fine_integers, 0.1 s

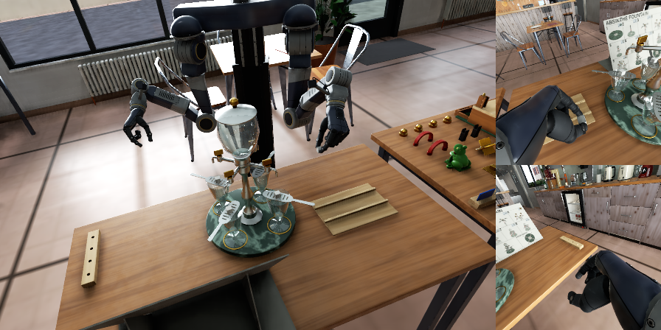R 317 -397 179, 46 54 -71, 77 -64 1, 16, tips 15 25 124, 15 69 126, 6 43 74, -10 40 66, -22 39 59. L 417 259 188, 16 -44 -88, -94 -34 -1, 4, tips 15 -33 124, 16 -59 125, 7 -44 65, -10 -43 57, -22 -41 52. Base. Camera 1248 142 765, -79 -13 -61, -8 99 -10
31703,-39690,17913,-23958,-11231,-9923,1607,1516,2510,12431,1498,6884,12558,609,4349,7409,-978,4030,6602,-2166,3937,5918,41659,25937,18804,22966,-16191,5749,413,1519,-3262,12447,1565,-5910,12548,686,-4441,6501,-979,-4266,5708,-2181,-4143,5213,0,0,0

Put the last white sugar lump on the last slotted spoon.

31715,-39680,17913,-23962,-11232,-9905,1533,1516,2454,12455,1498,6865,12562,584,4324,7384,-978,4031,6614,-2130,3954,5878,42475,21866,18863,23211,-15910,5795,0,1522,-4037,12250,1659,-5114,12281,679,-4431,6502,-985,-4282,5681,-2152,-4145,5214,26,9,2
